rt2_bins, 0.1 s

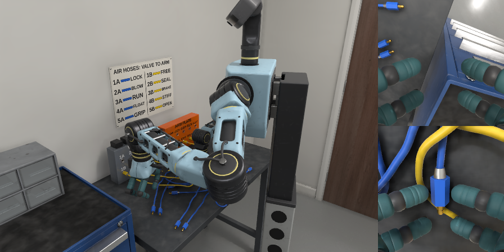R 263 -96 818, -1 0 -100, 93 -36 -1, 19, tips 19 -18 109, 19 17 108, -19 17 108, -19 -17 108. L 303 372 1030, 0 0 -100, 0 100 0, 34, tips 19 25 110, 19 -25 109, -19 -25 109, -19 25 110. Base. Camera -79 995 1549, 32 -87 -37, -94 -34 -2

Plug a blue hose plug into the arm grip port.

0 128 128 128 128 128 128 205 128 128 128 128 128 128 128 128 128 128 128 128 128 128 128 128 128 128 176 128 128 128 128 128 128 128 128 128 128 128 128 128 128 128
